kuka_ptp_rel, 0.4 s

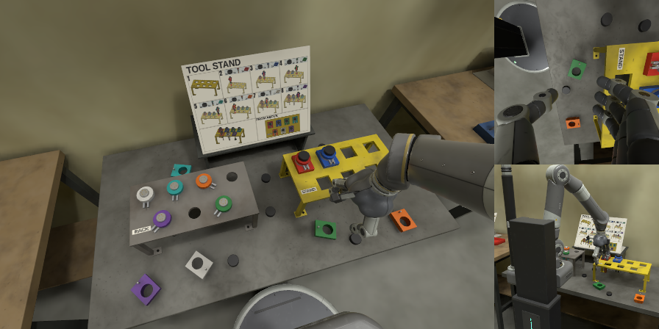R joints 21 3 -11 134 -9 47 -39, 376 -187 229, 5 0 -100, 99 -14 5, 68, tips 0 -47 176, 30 44 178, 0 44 178, -30 44 178. Torso joints 756. Base. Camera 222 151 839, 52 -14 -84, -27 -96 0

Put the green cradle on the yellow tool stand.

PTP_REL {A1 -0.82, A2 3.76, A3 -0.73, A4 3.20, A5 2.16, A6 -7.74, A7 17.59}
GRIP(68.3)
